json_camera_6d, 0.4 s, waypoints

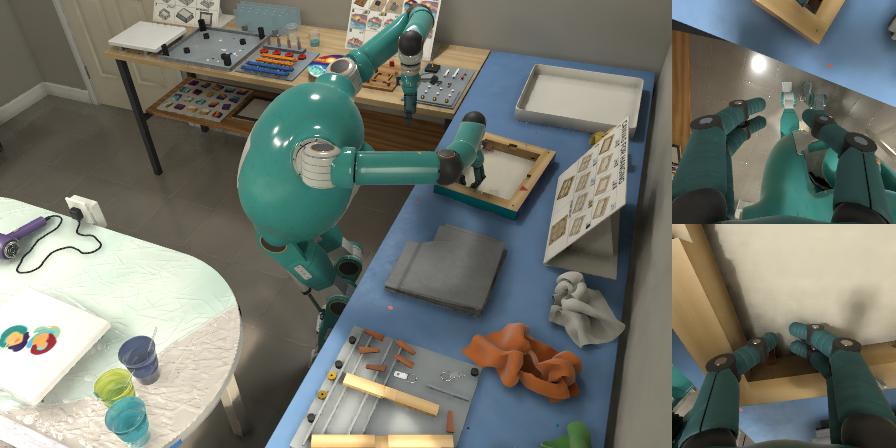R 434 -132 1909, 7 74 67, 75 40 -53, 12, tips 0 -15 146, 12 14 146, -12 14 146. L 232 -346 1821, 7 74 67, -14 67 -72, 40, tips 0 29 146, 12 -28 147, -12 -28 147. Base. Camera 2027, -7 -74 -67
{"right": {"position": [0.434, -0.132, 1.909], "rotation": [0.661, -0.538, 0.523, 0.747, 0.404, -0.529], "gripper": 0.012, "thumb": [0.000, -0.015, 0.146], "index": [0.012, 0.014, 0.146], "middle": [-0.012, 0.014, 0.146]}, "left": {"position": [0.232, -0.346, 1.821], "rotation": [0.988, 0.042, -0.151, -0.140, 0.675, -0.725], "gripper": 0.040, "thumb": [0.000, 0.029, 0.146], "index": [0.012, -0.028, 0.147], "middle": [-0.012, -0.028, 0.147]}, "base": [0.000, 0.000, 0.000]}

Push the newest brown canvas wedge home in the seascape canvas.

{"right": {"position": [0.430, -0.130, 1.907], "rotation": [0.662, -0.538, 0.523, 0.746, 0.404, -0.529], "gripper": 0.012, "thumb": [0.000, -0.015, 0.145], "index": [0.012, 0.013, 0.146], "middle": [-0.012, 0.015, 0.147]}, "left": {"position": [0.232, -0.346, 1.820], "rotation": [0.989, 0.040, -0.143, -0.132, 0.670, -0.730], "gripper": 0.040, "thumb": [0.000, 0.029, 0.146], "index": [0.012, -0.028, 0.147], "middle": [-0.012, -0.028, 0.147]}, "base": [0.000, -0.001, -0.001]}
